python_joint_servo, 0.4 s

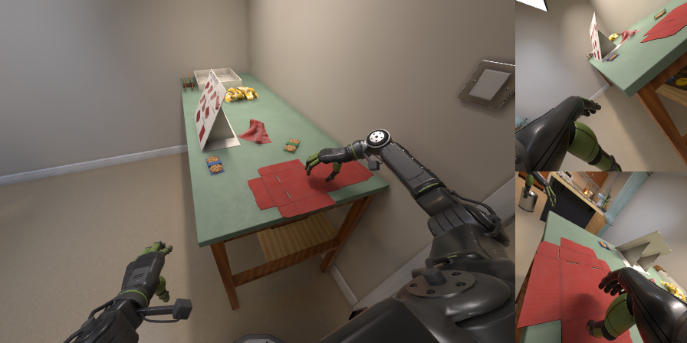R joints 25 64 -10 72 109 -74 -66, 482 -455 899, 16 20 -97, 61 75 26, 60, tips 15 9 124, 21 84 125, 4 84 125, -12 85 122, -27 87 109. L joints 33 47 -71 141 -5 -82 71, 373 107 850, 30 -6 -95, -94 18 -30, 96, tips 15 12 123, 21 -106 124, 4 -106 125, -13 -107 122, -28 -104 102. Torso joints 394. Base. Camera 98 -36 1371, 69 -30 -66, -40 -92 0
right.servo_j([0.431, 1.124, -0.181, 1.260, 1.907, -1.291, -1.154])
right.gripper.move(0.060)
right.move_thumb(0.015, 0.009, 0.124)
right.move_index(0.021, 0.084, 0.125)
right.move_middle(0.004, 0.084, 0.125)
right.move_ring(-0.012, 0.085, 0.122)
right.move_little(-0.027, 0.087, 0.109)
left.servo_j([0.576, 0.827, -1.241, 2.466, -0.085, -1.434, 1.238])
left.gripper.move(0.096)
left.move_thumb(0.015, 0.012, 0.123)
left.move_index(0.021, -0.106, 0.124)
left.move_middle(0.004, -0.106, 0.125)
left.move_ring(-0.013, -0.107, 0.122)
left.move_little(-0.028, -0.104, 0.102)
torso.move(0.394)
base.move(0.000, 0.000, 0.000)

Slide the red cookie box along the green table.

right.servo_j([0.527, 1.081, -0.182, 1.065, 1.938, -1.415, -1.315])
left.servo_j([0.576, 0.829, -1.241, 2.466, -0.085, -1.433, 1.238])
